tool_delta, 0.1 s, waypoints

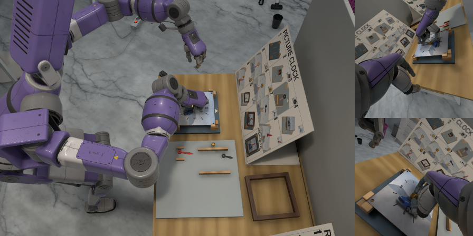R 32 1009 626, 0 100 0, 98 0 18, 7, tips 15 31 107, 18 62 108, 7 45 63, -10 43 56. L 32 966 820, 0 100 0, -64 1 77, 16, tips 15 -25 125, 15 -68 125, 6 -43 74, -10 -41 66. Base. Camera 1043, -3 86 50, 100 4 0

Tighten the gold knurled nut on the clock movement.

R500500501500500500493t504510495i502488494m500500500r500500500 L500500500500500500499t500499500i500500500m500500500r500500499 B500501500
